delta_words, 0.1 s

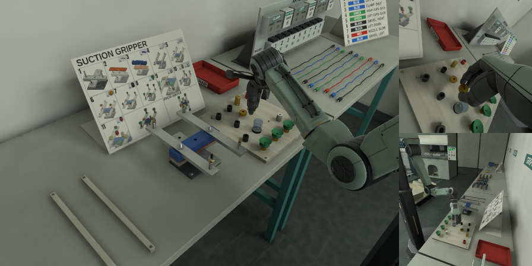R 217 593 902, 1 100 3, 25 -4 97, 21, tips 19 36 148, 31 75 150, 8 76 149, -13 49 69. Base. Camera 669, 4 62 78, 100 -6 0

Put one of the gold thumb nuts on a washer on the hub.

R left 10 up 8 near 10 ccw 9 close 15t501511497i499495499m500495498r500501498 B500500500
